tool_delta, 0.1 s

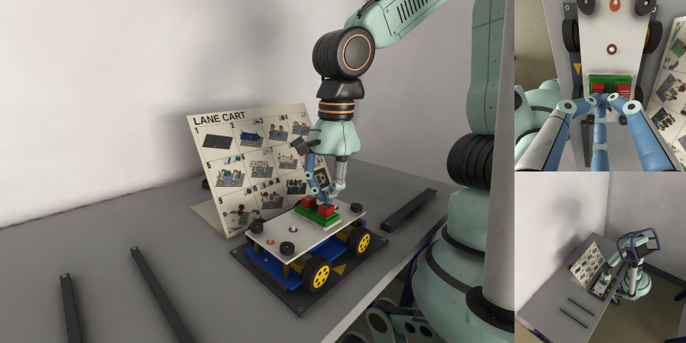R 136 225 446, 0 100 0, -18 0 98, 0, tips 0 -6 147, 5 4 147, -7 4 146. Base. Camera 360, 0 37 93, 100 0 0

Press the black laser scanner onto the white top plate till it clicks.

R500500495500500500500t500504498i495496497m504498498
